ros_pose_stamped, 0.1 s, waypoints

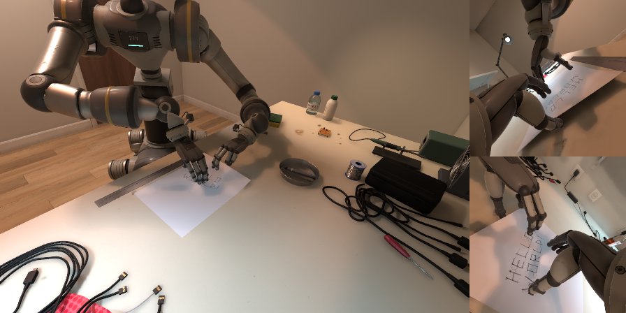R 567 205 777, 0 -1 -100, 71 70 -1, 80, tips 13 -7 104, 18 85 105, 3 86 106, -10 84 103, -23 83 88. L 529 291 769, 35 -36 -87, -60 62 -50, 51, tips 13 -7 105, 20 -72 106, 5 -71 105, -8 -34 55, -18 -33 50. Camera 1106 242 1202, -82 13 -56, 10 99 7
right_pose: {position: {x: 0.5669, y: 0.2047, z: 0.7770}, orientation: {x: -0.388, y: -0.922, z: 0.003, w: 0.000}}
right_gripper: {position: 0.0797}
right_thumb: {thumb_x: 0.0126, thumb_y: -0.0068, thumb_z: 0.1039}
right_index: {index_x: 0.0176, index_y: 0.0854, index_z: 0.1053}
right_middle: {middle_x: 0.0030, middle_y: 0.0858, middle_z: 0.1056}
right_ring: {ring_x: -0.0104, ring_y: 0.0841, ring_z: 0.1028}
right_little: {little_x: -0.0233, little_y: 0.0833, little_z: 0.0882}
left_pose: {position: {x: 0.5294, y: 0.2909, z: 0.7692}, orientation: {x: -0.363, y: 0.896, z: -0.238, w: 0.097}}
left_gripper: {position: 0.0514}
left_thumb: {thumb_x: 0.0127, thumb_y: -0.0074, thumb_z: 0.1047}
left_index: {index_x: 0.0200, index_y: -0.0719, index_z: 0.1057}
left_middle: {middle_x: 0.0053, middle_y: -0.0710, middle_z: 0.1051}
left_ring: {ring_x: -0.0082, ring_y: -0.0337, ring_z: 0.0554}
left_little: {little_x: -0.0181, little_y: -0.0327, little_z: 0.0500}

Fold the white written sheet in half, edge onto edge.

right_pose: {position: {x: 0.5570, y: 0.1750, z: 0.7819}, orientation: {x: -0.394, y: -0.919, z: -0.011, w: -0.002}}
right_gripper: {position: 0.0806}
right_thumb: {thumb_x: 0.0127, thumb_y: -0.0103, thumb_z: 0.1031}
right_index: {index_x: 0.0175, index_y: 0.0877, index_z: 0.1047}
right_middle: {middle_x: 0.0030, middle_y: 0.0893, middle_z: 0.1055}
right_ring: {ring_x: -0.0103, ring_y: 0.0892, ring_z: 0.1024}
right_little: {little_x: -0.0233, little_y: 0.0879, little_z: 0.0856}
left_pose: {position: {x: 0.5286, y: 0.2906, z: 0.7679}, orientation: {x: -0.366, y: 0.895, z: -0.236, w: 0.098}}
left_gripper: {position: 0.0457}
left_thumb: {thumb_x: 0.0127, thumb_y: -0.0103, thumb_z: 0.1046}
left_index: {index_x: 0.0200, index_y: -0.0717, index_z: 0.1057}
left_middle: {middle_x: 0.0053, middle_y: -0.0694, middle_z: 0.1051}
left_ring: {ring_x: -0.0082, ring_y: -0.0341, ring_z: 0.0554}
left_little: {little_x: -0.0181, little_y: -0.0327, little_z: 0.0495}
